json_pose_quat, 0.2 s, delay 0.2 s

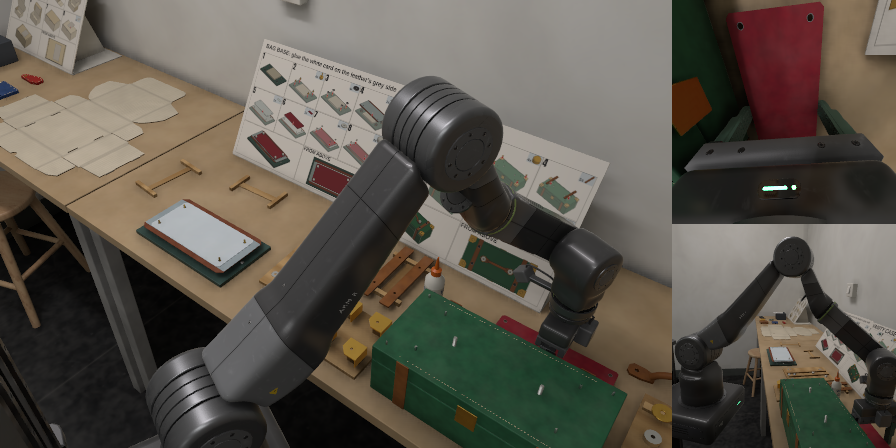R 631 -57 21, 0 0 -100, 92 38 0, 95. Base. Camera 9 -428 834, 37 68 -64, 88 -48 0
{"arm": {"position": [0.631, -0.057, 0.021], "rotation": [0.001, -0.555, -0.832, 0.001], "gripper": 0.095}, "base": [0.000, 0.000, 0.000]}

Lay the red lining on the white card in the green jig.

{"arm": {"position": [0.625, -0.039, 0.084], "gripper": 0.087}}
